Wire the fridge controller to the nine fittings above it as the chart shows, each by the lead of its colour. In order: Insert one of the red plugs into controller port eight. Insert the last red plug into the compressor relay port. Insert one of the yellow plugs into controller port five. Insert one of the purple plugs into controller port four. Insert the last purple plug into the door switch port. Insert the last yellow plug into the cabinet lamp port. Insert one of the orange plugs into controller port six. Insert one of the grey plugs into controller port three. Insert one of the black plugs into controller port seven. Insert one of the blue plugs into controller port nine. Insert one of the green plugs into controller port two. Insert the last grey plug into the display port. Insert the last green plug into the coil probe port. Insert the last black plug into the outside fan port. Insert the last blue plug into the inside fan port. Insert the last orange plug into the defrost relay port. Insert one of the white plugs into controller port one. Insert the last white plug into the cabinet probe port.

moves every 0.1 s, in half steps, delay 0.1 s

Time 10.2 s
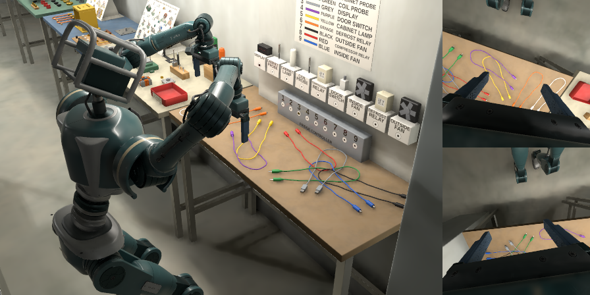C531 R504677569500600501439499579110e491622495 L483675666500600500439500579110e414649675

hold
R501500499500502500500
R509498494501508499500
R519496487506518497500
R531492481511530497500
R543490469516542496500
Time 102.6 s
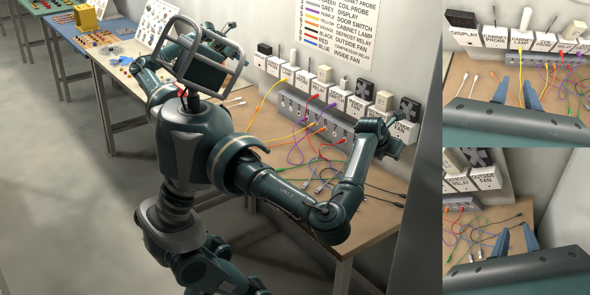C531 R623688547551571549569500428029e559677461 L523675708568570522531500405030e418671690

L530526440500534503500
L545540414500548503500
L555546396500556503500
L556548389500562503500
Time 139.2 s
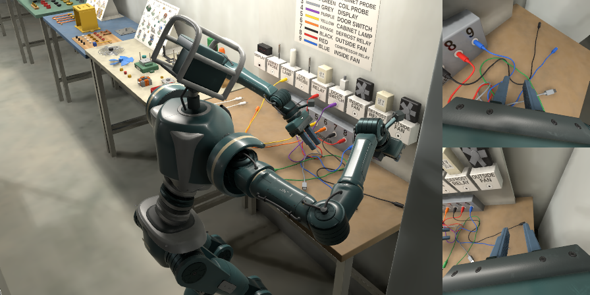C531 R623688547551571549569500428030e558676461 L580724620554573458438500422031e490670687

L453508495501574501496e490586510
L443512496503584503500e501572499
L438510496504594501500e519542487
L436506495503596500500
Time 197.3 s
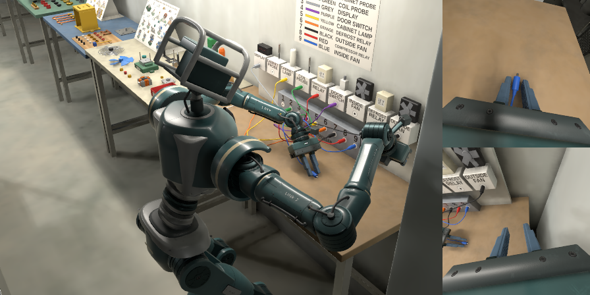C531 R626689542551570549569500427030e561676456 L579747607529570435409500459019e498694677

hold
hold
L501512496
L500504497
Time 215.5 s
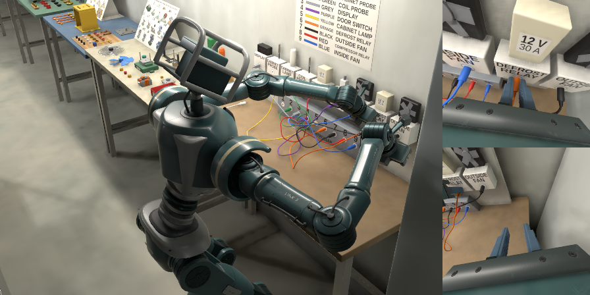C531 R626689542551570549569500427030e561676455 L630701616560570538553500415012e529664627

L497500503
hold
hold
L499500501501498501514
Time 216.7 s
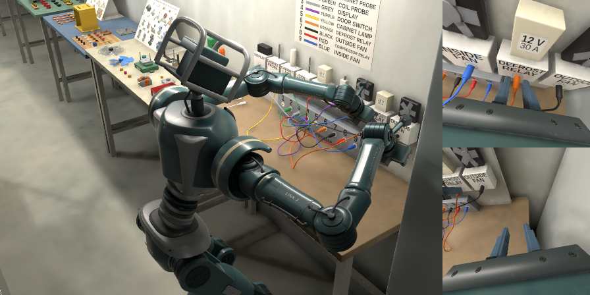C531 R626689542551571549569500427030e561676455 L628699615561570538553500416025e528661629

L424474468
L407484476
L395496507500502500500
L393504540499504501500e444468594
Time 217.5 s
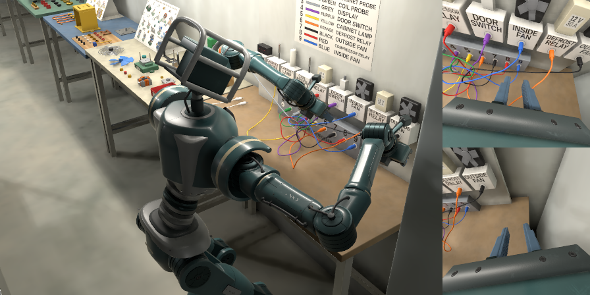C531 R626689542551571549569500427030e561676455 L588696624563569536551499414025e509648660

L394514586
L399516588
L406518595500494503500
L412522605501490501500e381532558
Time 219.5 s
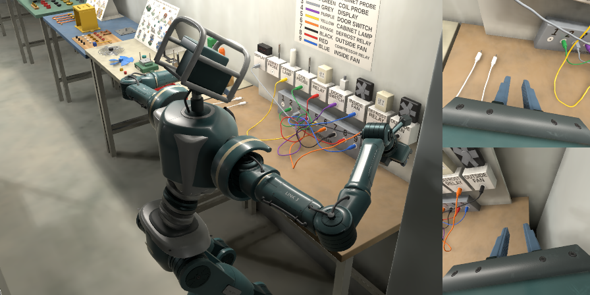C531 R626689542551571549569500427030e561676455 L507724737566571525537499407025e408684677

L499546593
L515554569501502501500
L525556543
L528550523
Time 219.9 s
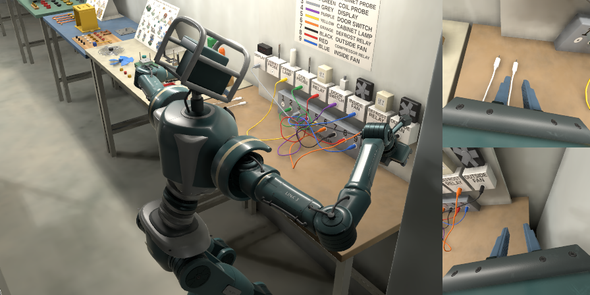C531 R626689542551571549569500427030e561676455 L507734755567571524534499406025e421677685

L520534509
L511516503
L504506501
hold
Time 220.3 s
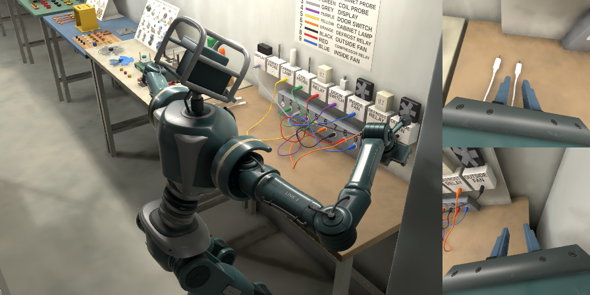C531 R626689542551571549569500427030e561676455 L511740757567571524534500406025e430677689

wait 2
L501500499
L503500500
L511504503
L524508505500502500497
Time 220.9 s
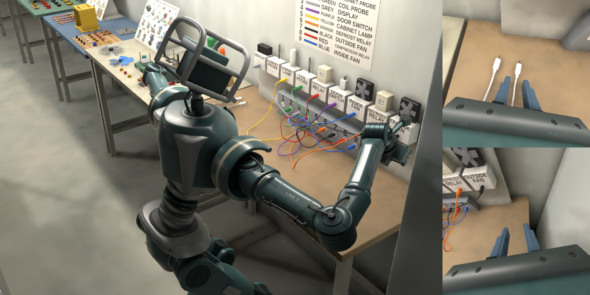C531 R626689542551571549569500427030e561676455 L511740757566571524534500406025e430677689

L541514510500502500507
L548520515
L539524512
L524524507503500500500
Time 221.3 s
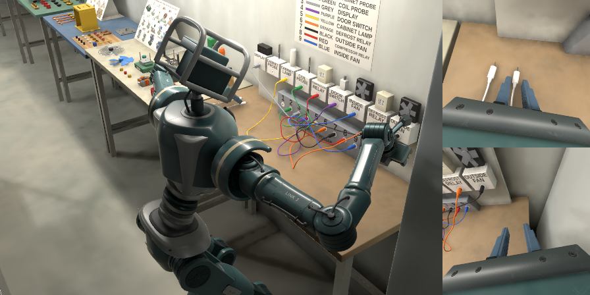C531 R626689542551571549569500427030e561676455 L520744760567571523533499406022e441678692

L513518504
L506510503
hold
hold
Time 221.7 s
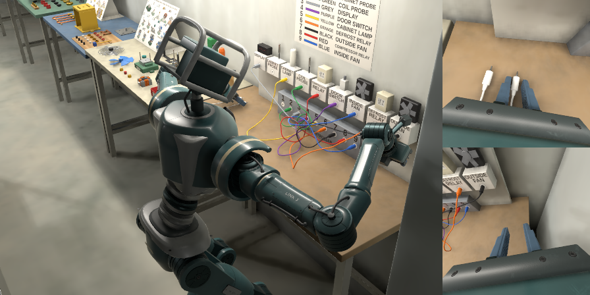C531 R626689542551570549569500427030e561676455 L522747760567570524533500406022e443680692

L501506501500500500478
hold
hold
hold
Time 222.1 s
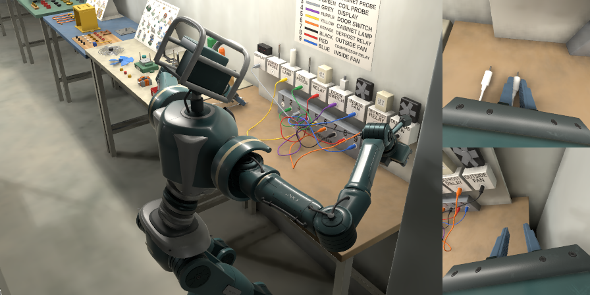C531 R626689542551570549569500427030e561676455 L523747760567570523533500406013e443680692

L499504501
L496498499
L490488496
L486468491
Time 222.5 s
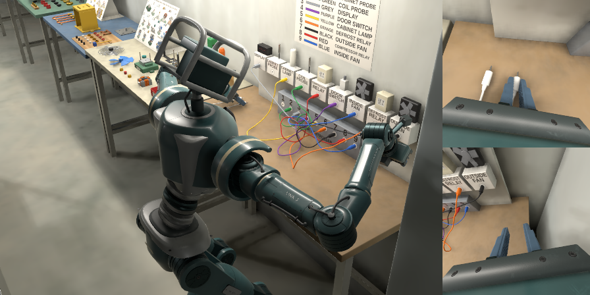C531 R626689542551571549569500427030e561676455 L522747760567571524533500406012e443680692

L483456488
L485464490
L489478491
L494488494
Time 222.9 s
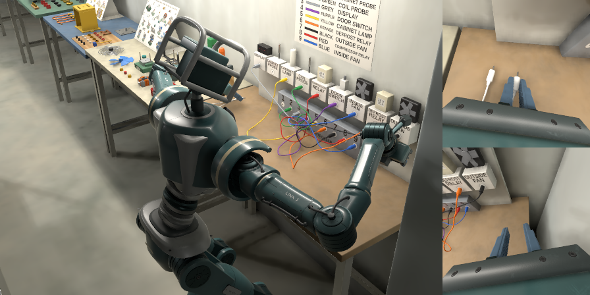C531 R626689542551571549569500427030e561676455 L519739758567571524533501406012e436676691

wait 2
L501500501
L501500499
L506498486499498501500
L512498469499494501500e479502496
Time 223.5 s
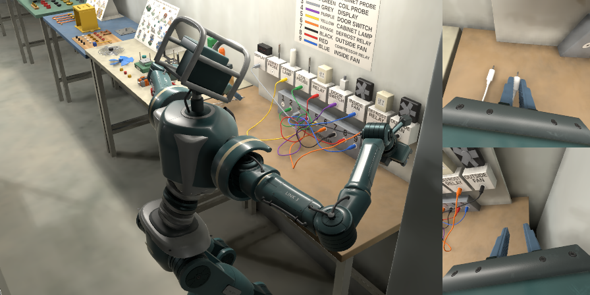C531 R626689542551571549569500427030e561676455 L518738757567571524533500406012e434675690

L525500442497490503500e470506493
L538500421497486503500e472504491
L555498410499484501500e487498496
L560498410500482500500e504502504
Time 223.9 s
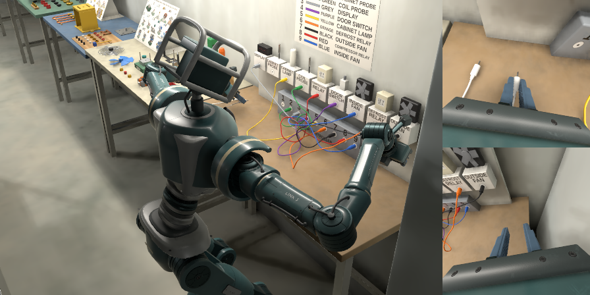C531 R626689542551571549569500427030e561676455 L525738744563572528541500409012e429676689

L567500420500484500500
L570502434499488499500
L574500453499492499500
L573498466500494500500
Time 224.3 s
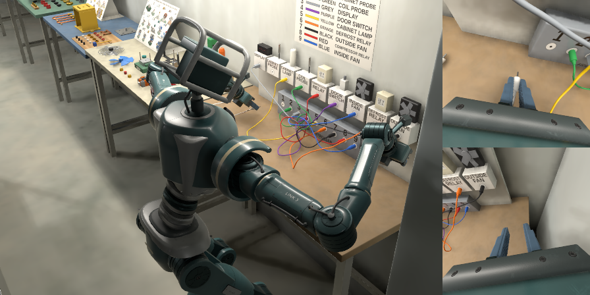C531 R626689542551571549569500427030e561676455 L537738729560572534549500413012e435676690

L568492475500494500500
L558484485
L544482493
L531482498
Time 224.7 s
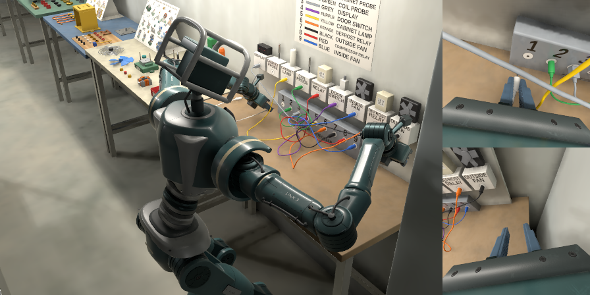C531 R626689542551571549569500427030e561676455 L553736723559572536553500415012e449674692

L518490502e520488500
L508496503
hold
L501500501
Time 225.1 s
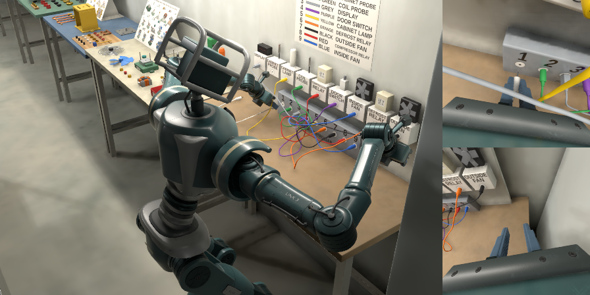C531 R626689542551571549569500427030e561676455 L556734723559572536553500415012e452673692

hold
hold
L510500504
L517500509
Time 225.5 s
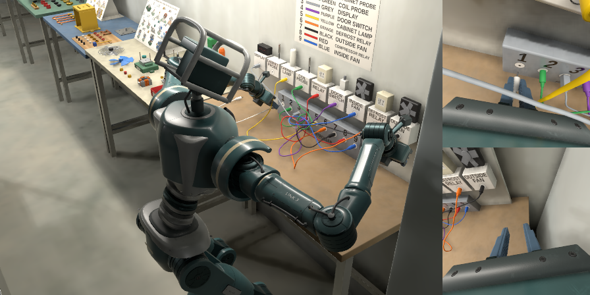C531 R626689542551571549569500427030e561676455 L556734723559572536553500415012e452673692

L517500509
L513500507
L510500507
L508500506
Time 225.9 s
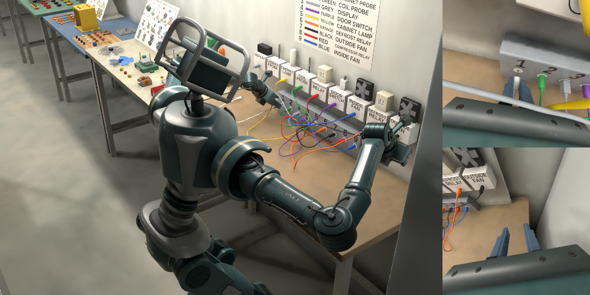C531 R626689542551571549569500427030e561676455 L560734725559572536553500415012e456673692

L507500504
hold
hold
L499502499
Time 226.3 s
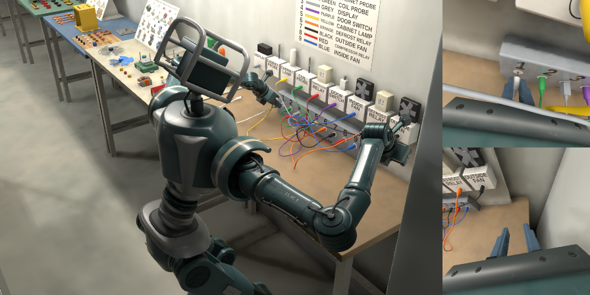C531 R626689542551570549569500427030e561676455 L560734725559573536553500415012e457673692

L490502493
L492502494
L501500501
L508500506
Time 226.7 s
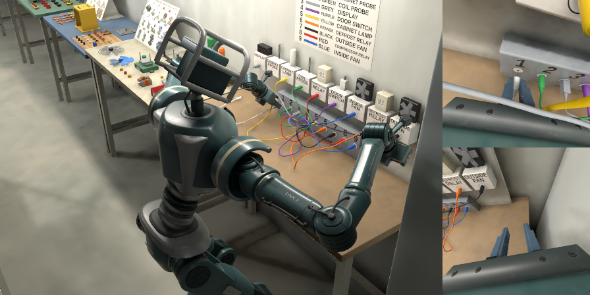C531 R626689542551571549569500427030e561676455 L559734725559572536553500415012e456673692

L508500506501500499500
L510500507
L511502506
L507502504
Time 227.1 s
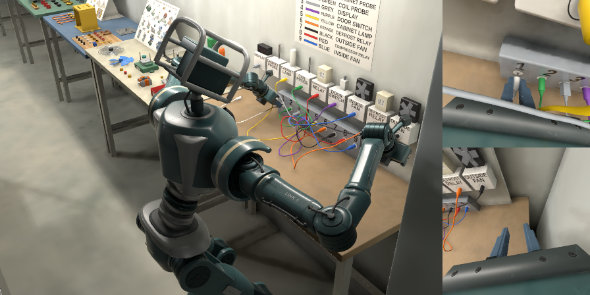C531 R626689542551571549569500427030e561676455 L561733726559572537553500415012e457673692

hold
hold
L508502506
L515502510
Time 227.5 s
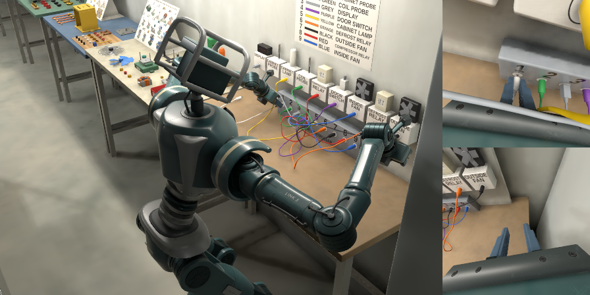C531 R626689542551570549569500427030e561676455 L561733726559572537553500415012e458673692

L520502512
L522502514
L517502512
hold
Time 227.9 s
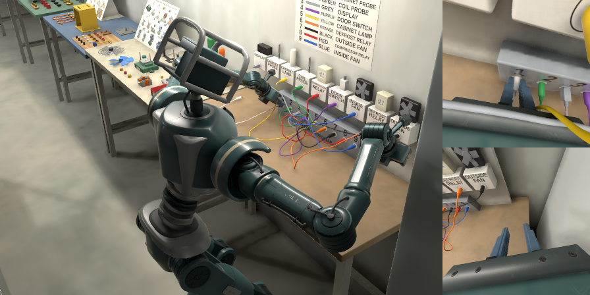C531 R626689542552570549569500427030e561676456 L563733727559573536553500415012e460673692

hold
L508502506
L500502500
L499502499
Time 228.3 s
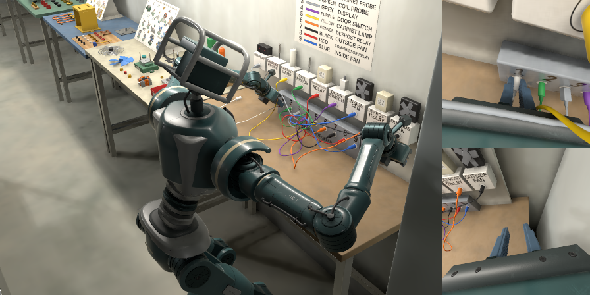C531 R626689542551570549569500427030e561676455 L563734727559572536553500415012e459673692

hold
hold
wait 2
L500502500499500501514
L500502500499500501513
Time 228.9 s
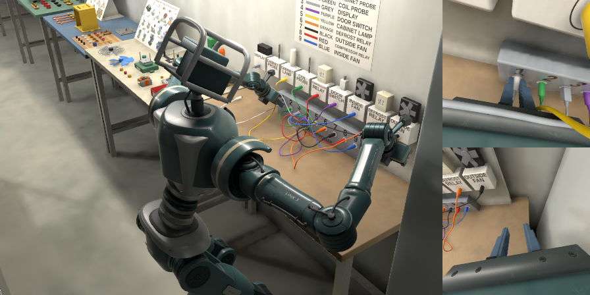C531 R626689542551571549569500427030e561676455 L563734727559572536553500415014e459673692

hold
hold
L499498499
L493494496
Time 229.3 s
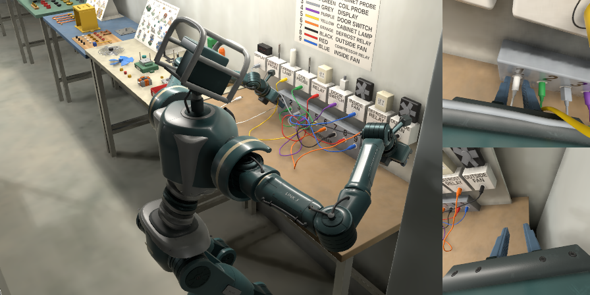C531 R626689542551571549569500427030e561676455 L562734727559572536553500415025e459673692

L485486490
L465478478
L442472464e434492498
L419470451e408494492
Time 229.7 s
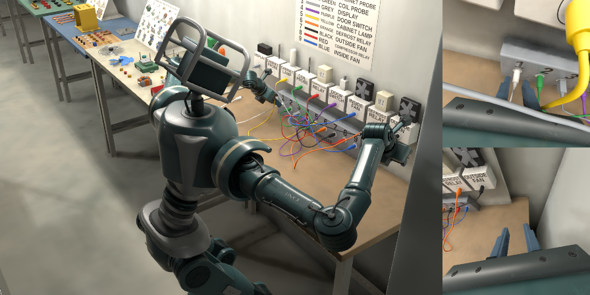C531 R626689542551571549569500427030e561676455 L555729722559572536553500415025e450672692

L405472442e396506485
L395468441500498500500
L390460445
L396460468500498500500
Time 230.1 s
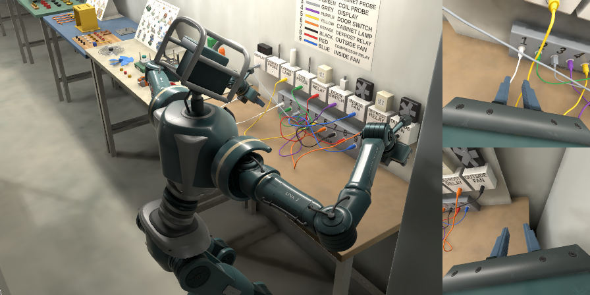C531 R626689542551571549569500427030e561676455 L533722710559572538554500416025e425676687

L404468496500498500500
L412482541
L420490578500498500500
L424498602e464522471
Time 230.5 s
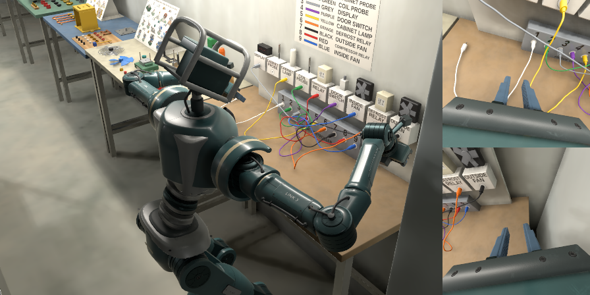C531 R626689542551571549569500427030e561676455 L516717715559571538554500416025e411681679

L425500612500496500500e480518483
L428500615e493512493
L431502612
L444510608501496501500
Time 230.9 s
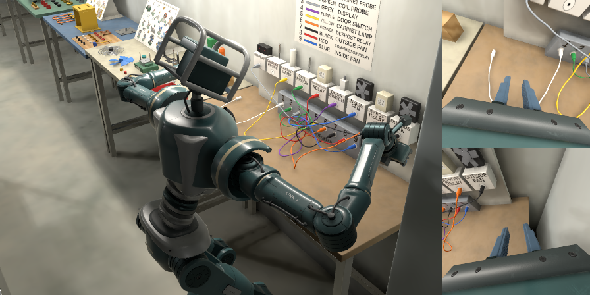C531 R626689542551571549569500427030e561676455 L501717739558571539556499417025e406685675

L462520604
L500538589
L533556577501498499500
L552568559
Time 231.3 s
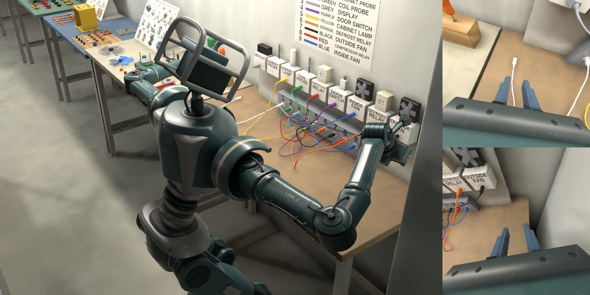C531 R626689542551571549569500427030e561676455 L496723759558571540557499418025e412681680

L553570543501498501500
L545564529
L532552519
L521534510
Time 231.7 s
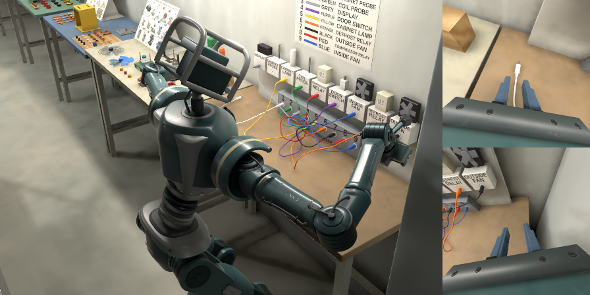C531 R626689542551571549569500427030e561676455 L507738769558571541558500419025e431677689

L513518504
hold
hold
hold
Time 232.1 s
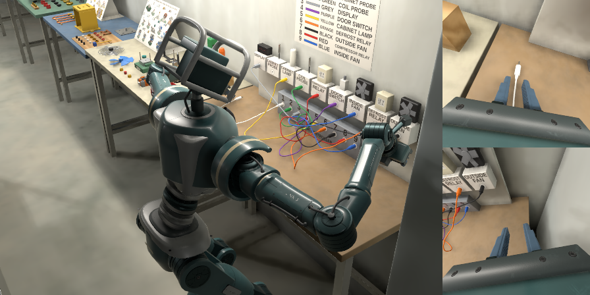C531 R626689542551571549569500427030e561676455 L509740769558571541558500419025e433678690

hold
L508504506500500500503
L520508514500500500497
L532516522
L539522526501502501500
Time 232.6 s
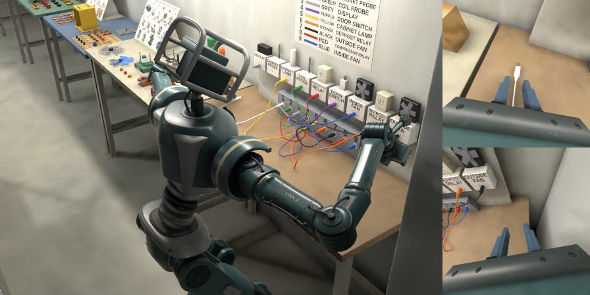C531 R626689542551571549569500427030e561676455 L511741771558571541558500418022e439679691

L534526520
L520524512
L508516506
L504510504
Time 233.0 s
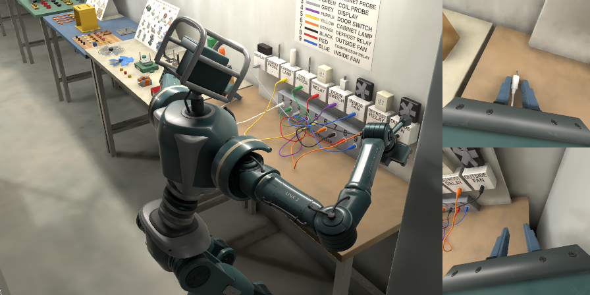C531 R626689542551571549569500427030e561676455 L517746775558571540557500418022e447682692

hold
hold
L500502500500500500478
hold
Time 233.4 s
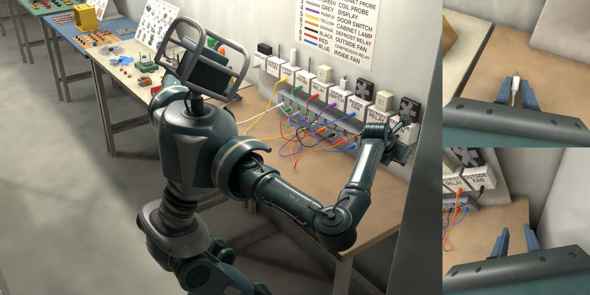C531 R626689542551571549569500427030e561676455 L518747775558571540557500418022e448683692

hold
hold
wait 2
L497498500
L493490499
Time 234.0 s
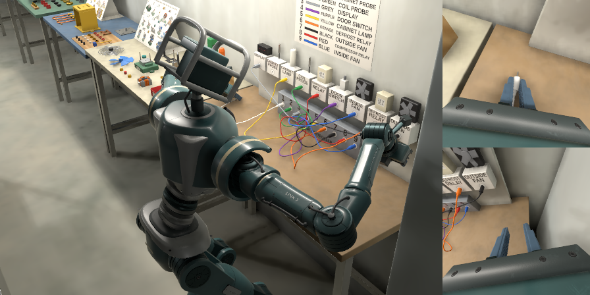C531 R626689542551571549569500427030e561676455 L518747775558571540557500418012e448683692

L489476494
L485462490
L485460487
L487470490499500499500
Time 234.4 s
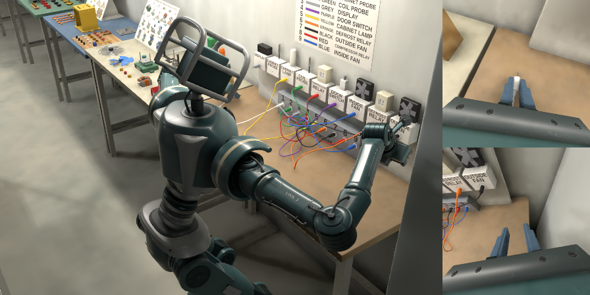C531 R626689542551571549569500427030e561676455 L515741773558571541557501418012e442679692

L493482493
hold
hold
hold
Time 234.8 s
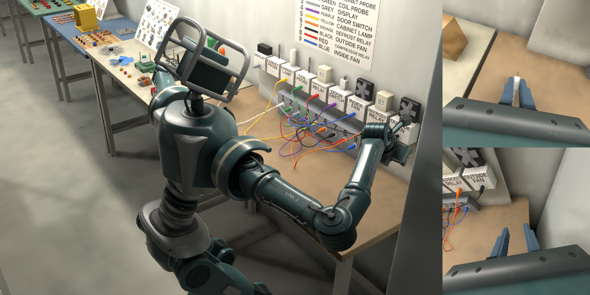C531 R626689542551571549569500427030e561676455 L513738772558571540557500418012e439678691

L497486491
L493470479499500501500
L499446456497502503500
L509428435
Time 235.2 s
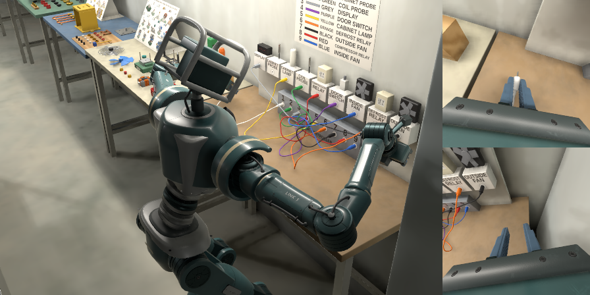C531 R626689542551571549569500427030e561676455 L512734769557571540557500418012e433675690

L524416418499504501500
L536412409500506500500
L546412404500506500500
L552416407
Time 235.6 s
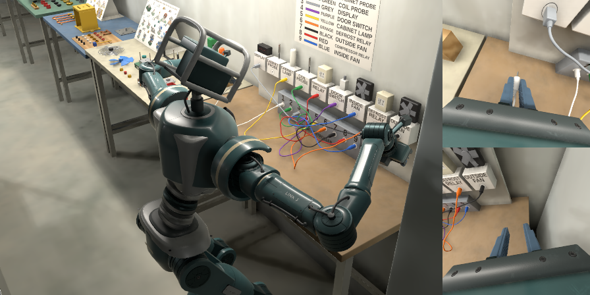C531 R626689542551571549569500427030e561676455 L518716752558572538555501416012e424674686

L563424422497504500500
L576436440
L585460470e561458516
L583482497e575456516
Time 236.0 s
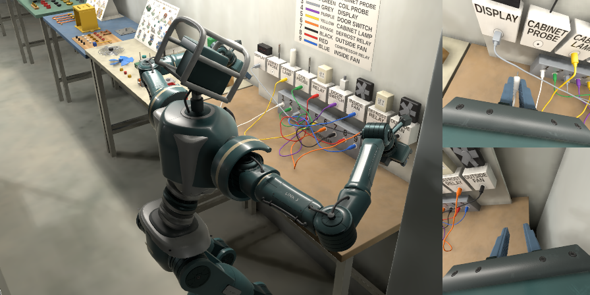C531 R626689542551571549569500427030e561676455 L529702737559572537553500415012e428671688

L568498515e568468512
L549508522
L529508519
L514504511501500499500
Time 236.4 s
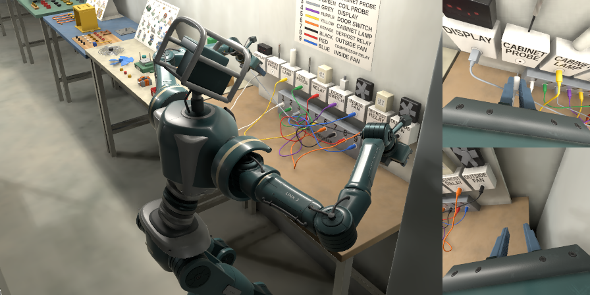C531 R626689542551571549569500427030e561676455 L545701739558573536553500415012e443664691

L504502504
hold
hold
hold
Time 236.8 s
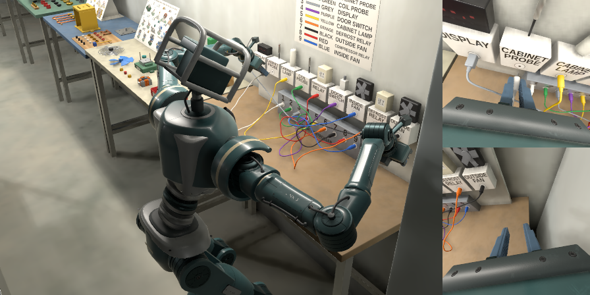C531 R626689542551571549569500427030e561676455 L546701740559572537553500415012e444664691

L507500501
L514500506
L515500507
L511500506
L510500504
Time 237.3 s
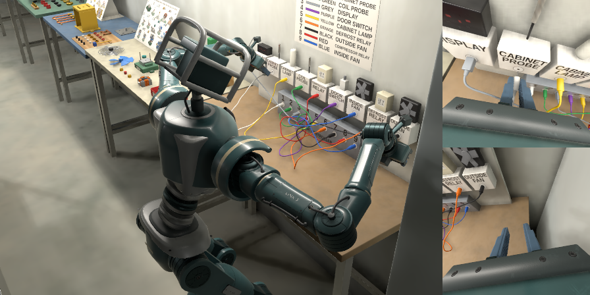C531 R626689542551571549569500427030e561676455 L548701741559572537553500415012e447663691

L508500506
hold
L504502501500502500500
hold
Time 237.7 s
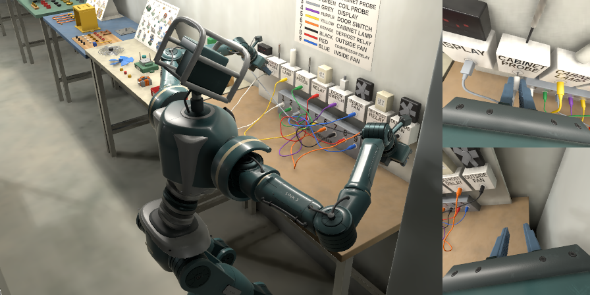C531 R626689542551571549569500427030e561676455 L550701742559572537553500415012e448663691

hold
L508502503
L514502509
L518502510
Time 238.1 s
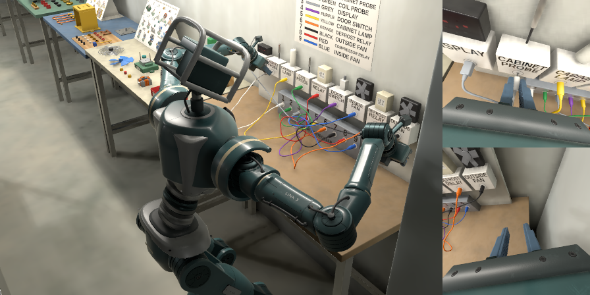C531 R626689542551571549569500427030e561676455 L550701743559572536553500415012e450663691

L518502510
L517502509
hold
hold
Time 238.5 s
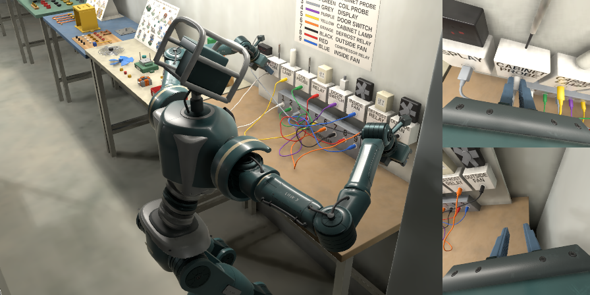C531 R626689542551570549569500427030e561676455 L552701743559573536552500415012e452663691

hold
L504502501
L499502499
hold
L500502497
